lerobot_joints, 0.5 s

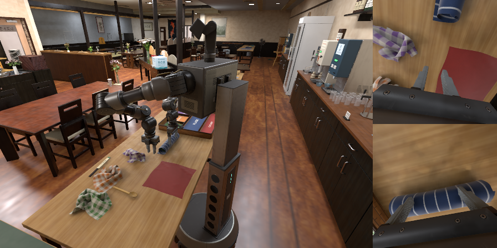R joints 70 -7 -121 92 -62 -21 -11, 345 12 64, 0 0 -100, -34 94 0, 110. L joints 73 40 -124 129 -60 -38 103, 289 273 112, 0 0 -100, -94 -33 0, 33. Torso joints 914. Base. Camera -557 909 841, 58 -68 -45, -76 -65 0
{"right_j1.pos": 69.9, "right_j2.pos": -7.2, "right_j3.pos": -121.0, "right_j4.pos": 91.7, "right_j5.pos": -61.9, "right_j6.pos": -20.6, "right_j7.pos": -10.8, "right_grip.pos": 100, "left_j1.pos": 73.0, "left_j2.pos": 39.8, "left_j3.pos": -124.3, "left_j4.pos": 129.2, "left_j5.pos": -60.3, "left_j6.pos": -37.9, "left_j7.pos": 102.8, "left_grip.pos": 30, "t1.pos": 914.2, "forward.pos": 0.0, "left.pos": 0.0, "turn_left.pos": 0.0}

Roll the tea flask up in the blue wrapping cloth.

{"right_j1.pos": 71.6, "right_j2.pos": -8.2, "right_j3.pos": -119.7, "right_j4.pos": 85.8, "right_j5.pos": -61.6, "right_j6.pos": -16.2, "right_j7.pos": -15.2, "right_grip.pos": 100, "left_j1.pos": 73.0, "left_j2.pos": 39.8, "left_j3.pos": -124.3, "left_j4.pos": 129.2, "left_j5.pos": -60.2, "left_j6.pos": -37.8, "left_j7.pos": 102.7, "left_grip.pos": 30, "t1.pos": 914.1, "forward.pos": 0.2, "left.pos": 0.0, "turn_left.pos": 0.0}
